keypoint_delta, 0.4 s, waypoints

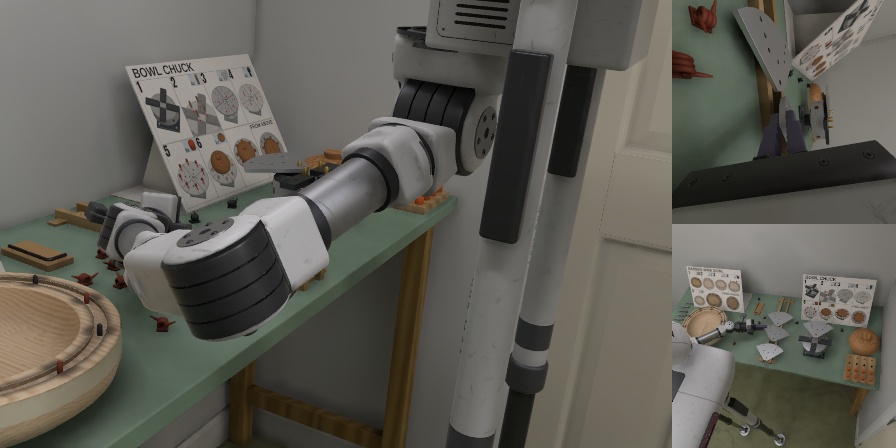R -221 413 1116, 9 32 94, 3 -95 32, 8. Base. Camera 468, 3 32 95, 100 -8 0

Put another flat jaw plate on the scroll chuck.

R499495500501494501501510496 B500500500
